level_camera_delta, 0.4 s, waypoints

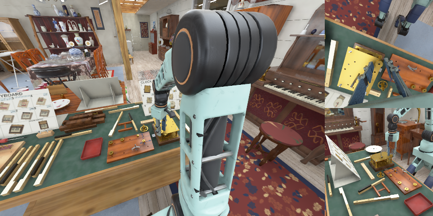R -6 481 450, 0 100 0, -56 0 -83, 39. Base. Camera 603, 0 58 81, 100 0 0

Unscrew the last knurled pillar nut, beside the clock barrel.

R499500499501556500500 B500500500
